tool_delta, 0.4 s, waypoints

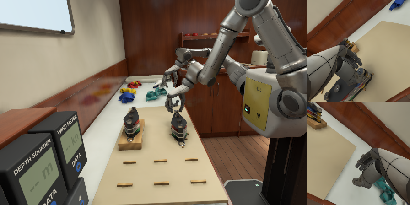R 104 294 1242, 0 100 0, -100 0 1, 35, tips 14 25 134, 26 76 135, 7 76 135, -11 44 71. L 100 347 888, 1 100 2, 100 -1 -7, 29, tips 15 -28 134, 26 -73 135, 7 -73 135, -11 -44 71. Base. Camera 1269, -2 32 95, 100 6 0

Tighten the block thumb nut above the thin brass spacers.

R500500500500500500499t500500500i500500500m500500500r500500500 L498499500502499410499t500500500i500499500m500500500r500500500 B500500500
